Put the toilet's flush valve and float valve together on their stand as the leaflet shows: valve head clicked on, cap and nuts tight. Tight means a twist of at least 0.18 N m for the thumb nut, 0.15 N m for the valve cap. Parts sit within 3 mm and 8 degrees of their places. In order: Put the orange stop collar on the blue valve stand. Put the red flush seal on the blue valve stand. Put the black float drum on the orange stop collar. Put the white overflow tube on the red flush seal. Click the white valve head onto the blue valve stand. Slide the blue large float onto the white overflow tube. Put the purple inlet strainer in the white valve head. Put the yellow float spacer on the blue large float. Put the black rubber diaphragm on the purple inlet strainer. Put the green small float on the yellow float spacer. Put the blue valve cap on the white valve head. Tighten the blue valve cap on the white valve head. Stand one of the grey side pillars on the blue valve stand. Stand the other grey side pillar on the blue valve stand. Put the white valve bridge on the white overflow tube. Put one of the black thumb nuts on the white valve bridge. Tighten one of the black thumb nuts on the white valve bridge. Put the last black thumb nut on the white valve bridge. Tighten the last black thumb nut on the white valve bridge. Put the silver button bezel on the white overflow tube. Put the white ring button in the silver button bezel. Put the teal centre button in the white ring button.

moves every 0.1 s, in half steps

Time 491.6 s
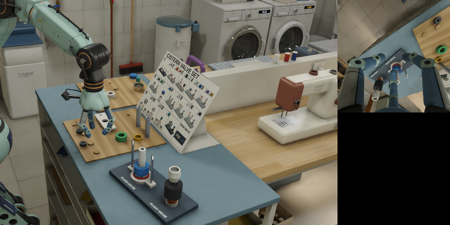C527 R449666536500600500556500583044t500470647i526515647m474515647e379577575

B498538500
B498539500
B498539500
B498540500
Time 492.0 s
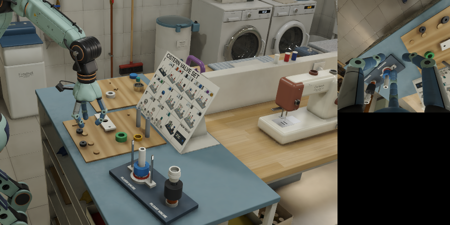C527 R441666550500600500556500583044t500470647i526515647m474515647e371577590

B498540500
B498541500
B498542500
B498541500
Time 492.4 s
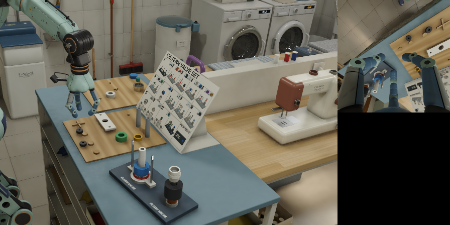C527 R433666564500600500556500583044t500470647i526515647m474515647e362577606

B498540500
B498541500
B498541500
B498541500
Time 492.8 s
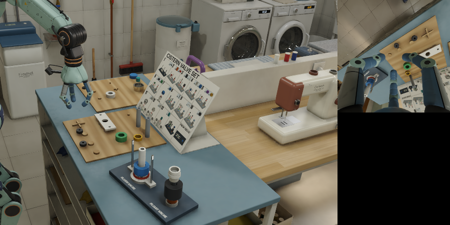C527 R423666582500600500556500583044t500470647i526515647m474515647e353577622

B499540499
B499540499
B498540500
B498540501
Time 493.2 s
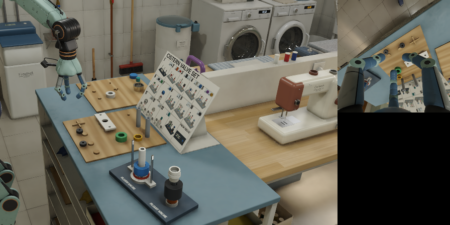C527 R415666597500600500556500583044t500470647i526515647m474515647e345577637

B498538500
B498538500
B498537500
B498536500
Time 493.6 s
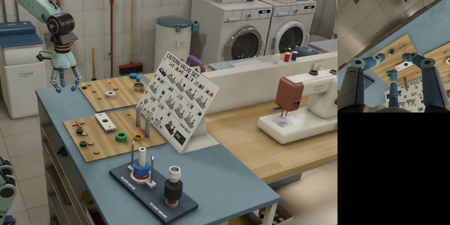C527 R407666612500600500556500583044t500470647i526515647m474515647e337577652

B498535500
B499534500
B499534500
B499533500
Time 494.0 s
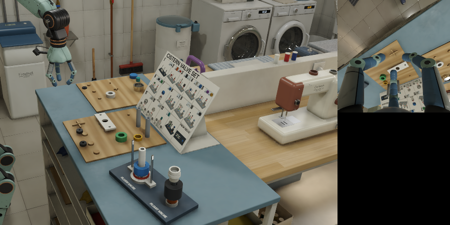C527 R400666625500600500556500583044t500470647i526515647m474515647e330577665

B498532500
B498530500
B498529500
B499528500
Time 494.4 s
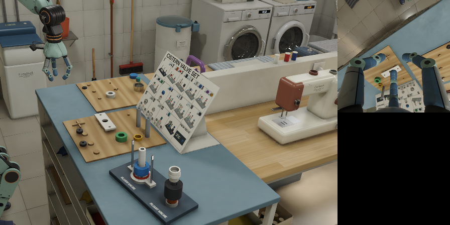C527 R393666637500600500556500583044t500470647i526515647m474515647e323577677

B499527500
B499527500
B499525500
B499523500
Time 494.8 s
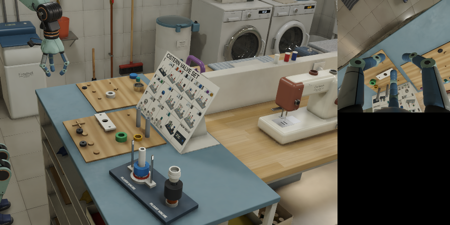C527 R388666647500600500556500583044t500470647i526515647m474515647e318577687

B499521500
B499520500
B499519500
B499517500
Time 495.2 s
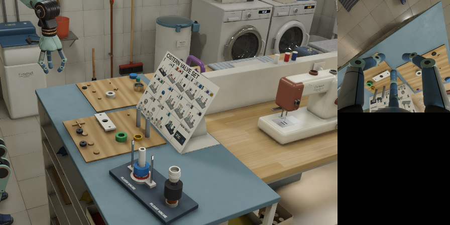C527 R384666654500600500556500583044t500470647i526515647m474515647e313577695

B499515500
B499514500
B500513500
B500511500
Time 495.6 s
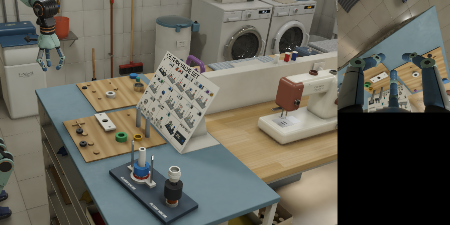C527 R381666660500600500556500583044t500470647i526515647m474515647e310577701

B500509500
B499507500
B499506500
B500504500
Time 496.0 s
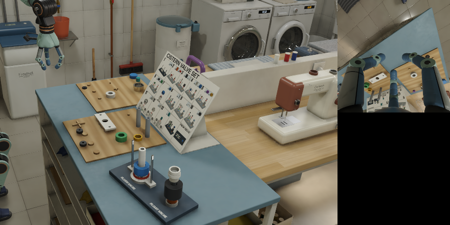C527 R380666662500600500556500583044t500470647i526515647m474515647e309577704

B500503500
B501502500
B505506500
B511513500
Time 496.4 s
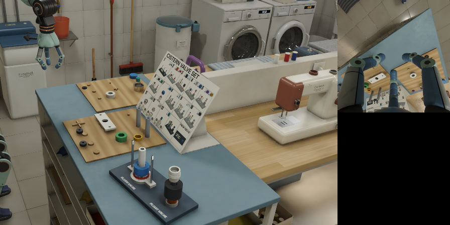C527 R380666664500600500556500583044t500470647i526515647m474515647e309577705

B517522500
B521527500
B523529501
B522528501
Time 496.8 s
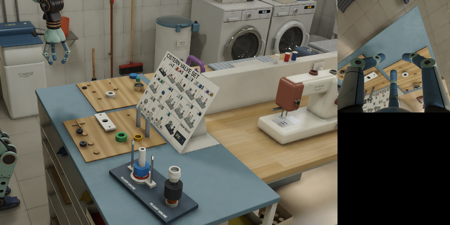C527 R383666680500600500556500583044t500470647i526515647m474515647e312577719

B518523500
B512515500
B506507500
B505501500
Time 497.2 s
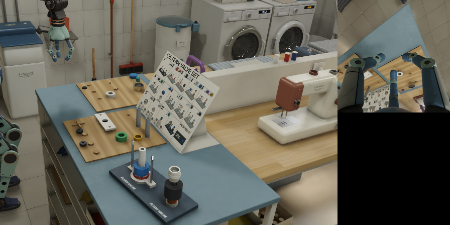C527 R385666687500600500556500583044t500470647i526515647m474515647e314577728

B511499500
B521499501
B531500501
B540501500
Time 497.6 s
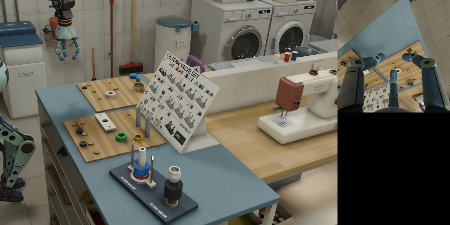C527 R394666691500600500555500583044t500470647i526515647m474515647e321577732

B548501500
B555501501
B560500501
B564500500
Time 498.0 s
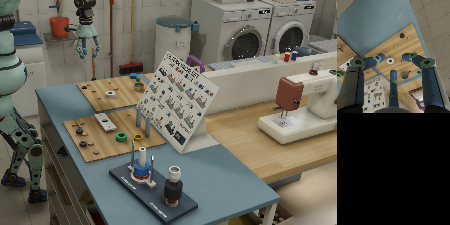C527 R414666701500600500555500583044t500470647i526515647m474515647e342577742

B566500500
B567501501
B567501501
B567501501
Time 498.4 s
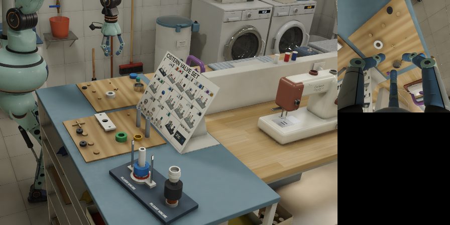C527 R443666716500600500555500583044t500470647i526515647m474515647e368577755

B564500501
B559500501
B553500500
B547500500
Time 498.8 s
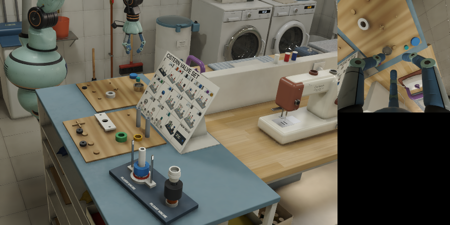C527 R466666727500600500555500583044t500470647i526515647m474515647e392577767

B539500500
B530500500
B522500500
B512500501
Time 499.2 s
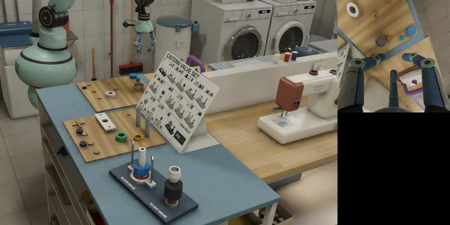C527 R477666733500600500555500583044t500470647i526515647m474515647e405577774

hold
hold
hold
hold
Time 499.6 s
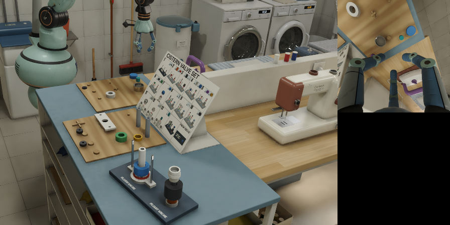C527 R477666733500600500555500584044t500470647i526515647m474515647e406577774

hold
hold
hold
R501502496
